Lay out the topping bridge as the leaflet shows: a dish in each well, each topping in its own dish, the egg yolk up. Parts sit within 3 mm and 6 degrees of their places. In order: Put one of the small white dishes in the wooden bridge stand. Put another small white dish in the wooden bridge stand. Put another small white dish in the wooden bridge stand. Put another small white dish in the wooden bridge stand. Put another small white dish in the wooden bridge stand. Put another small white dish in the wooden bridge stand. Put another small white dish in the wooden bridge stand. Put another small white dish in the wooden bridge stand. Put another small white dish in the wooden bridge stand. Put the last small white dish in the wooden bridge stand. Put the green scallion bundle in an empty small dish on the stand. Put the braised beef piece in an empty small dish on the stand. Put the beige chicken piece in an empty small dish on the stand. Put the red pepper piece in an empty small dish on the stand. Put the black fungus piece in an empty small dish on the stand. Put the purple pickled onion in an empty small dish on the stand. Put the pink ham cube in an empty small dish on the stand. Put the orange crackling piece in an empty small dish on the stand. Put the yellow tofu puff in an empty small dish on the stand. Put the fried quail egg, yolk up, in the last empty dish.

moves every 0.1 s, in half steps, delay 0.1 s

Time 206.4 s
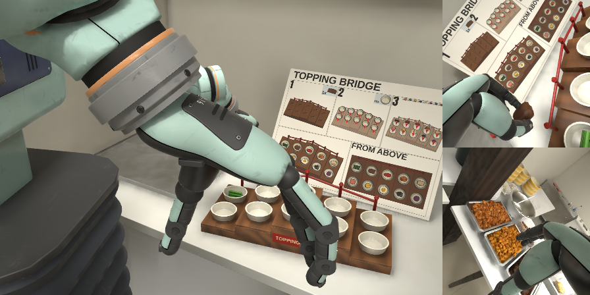C525 R505541304499600501598501480081t513490603i518589604m503589605e442492246 L518603473500600500422500438011t513478604i513445605m506464560e440544501

L520498462500470500500
L520498462502470499500t499497500m500500499
L520500462503468500500
L522502461500468500500
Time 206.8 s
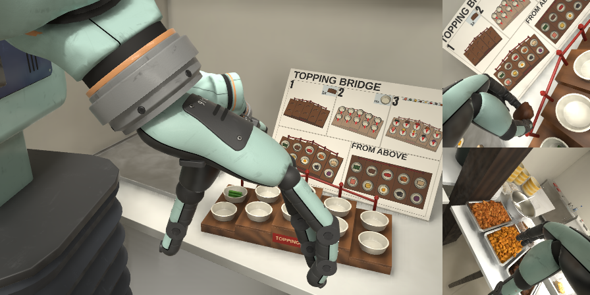C525 R505541304499600501598501480081t513490603i518589604m503589605e442492246 L523604464501600499439500421011t513478604i513445605m506464560e448558490

L522508461500470500500e538550431
L519518463500472500500
L515526469502476499500
L509530482502486499500
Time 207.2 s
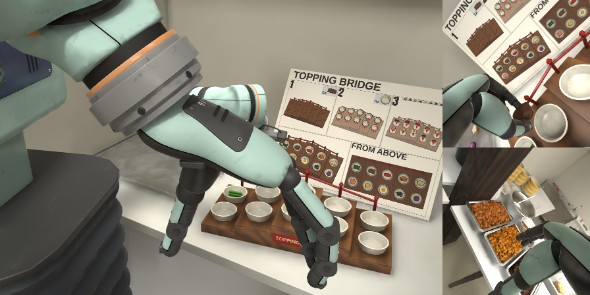C525 R505541304499600501598501480081t513490603i518589604m503589605e442492246 L528606455500600499459499409010t512478604i513445605m506464559e456570475

L500528494
L498522501
L497514503
L497506500
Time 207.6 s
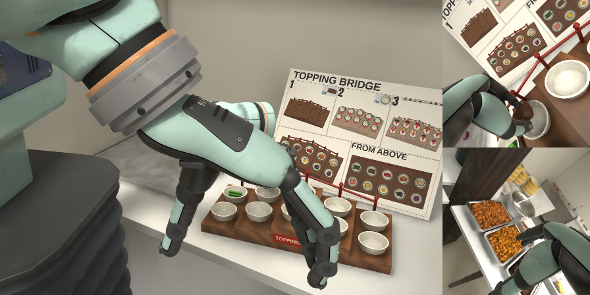C525 R505541304499600501598501480081t513490603i518589604m503589605e442492246 L530613453500600500465500406010t512478604i513445605m506464559e458572471

hold
hold
hold
L498502501e505494506
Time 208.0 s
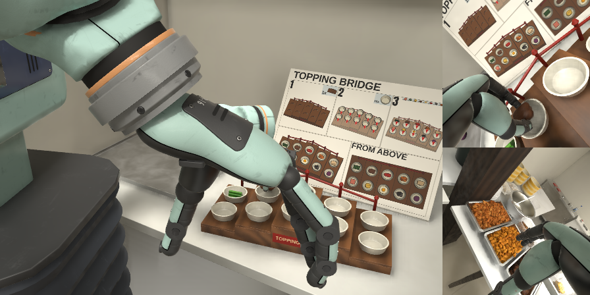C525 R505541304499600501598501480081t513490603i518589604m503589605e442492246 L530614453501600500465500406010t512478604i513445605m506464559e458572471

L500508503
L500510503
L498510501
L500508500
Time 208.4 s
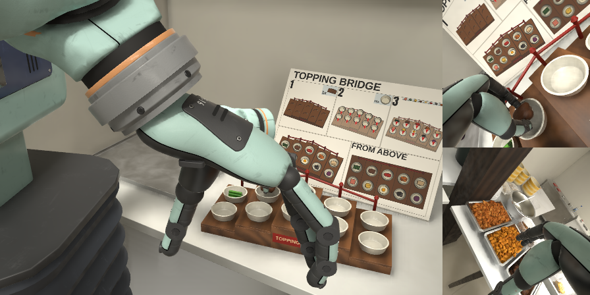C525 R505541304499600501598501480081t513490603i518589604m503589605e442492246 L530616453500600500465500406010t512478604i513445605m506464559e458571472

L500504500
L497502500
L497500500
Lt501497500
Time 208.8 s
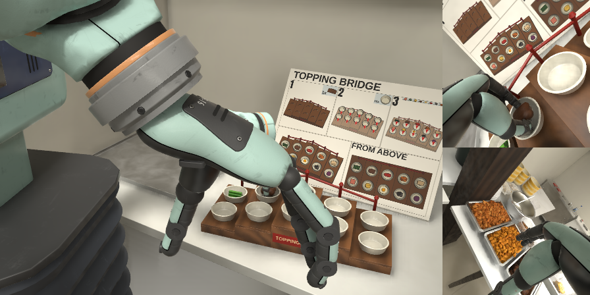C525 R505541304499600501598501480081t513490603i518589604m503589605e442492246 L530618453501600500465500406010t512478604i513445605m506464559e458571472

hold
hold
Lt500499500i500501500
Lt499500500i500501500
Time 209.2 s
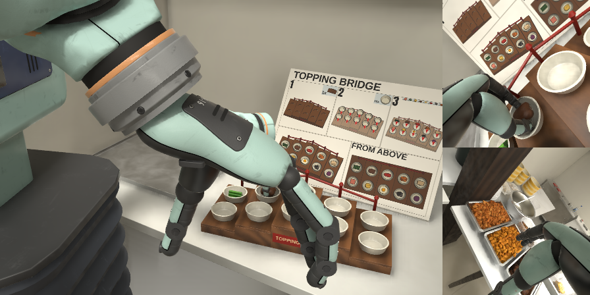C525 R505541304499600501598501480081t513490603i518589604m503589605e442492246 L530618453501600500465500406010t512478605i513445605m506464559e459571472

Lt500501500i500499500
Lt500502500i500498500
Lt500503500i500497500
hold
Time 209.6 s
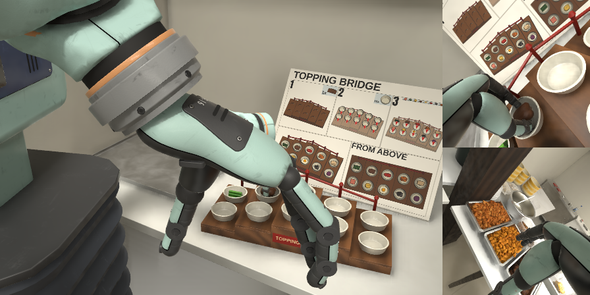C525 R505541304499600501598501480081t513490603i518589604m503589605e442492246 L530618453501600500465500406012t512479605i513444605m506464559e459571472

Lt500501500m500500501
hold
Li500498500
hold
Lt500501499
hold
Li499498500
Lt500502500
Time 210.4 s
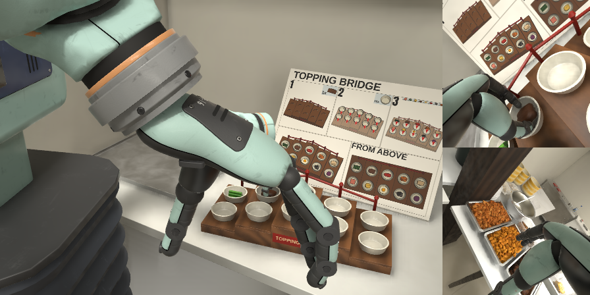C525 R505541304499600501598501480081t513490603i518589604m503589605e442492246 L530618453501600500465500406014t512480604i513442605m506464560e459571472

hold
L498494501i500497500
L498488501
L497480500t500502501
